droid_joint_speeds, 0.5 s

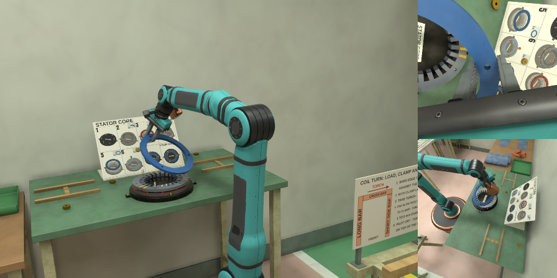R joints 1 -12 103 16 59 60, 648 42 233, 51 23 -83, 76 34 56, 30. Base. Camera -961 764 641, 82 -52 -24, -55 -84 -5

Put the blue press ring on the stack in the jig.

[-0.07, -0.02, 0.10, -0.06, -0.11, 0.12, 0.82, 0.000, 0.000, 0.000]
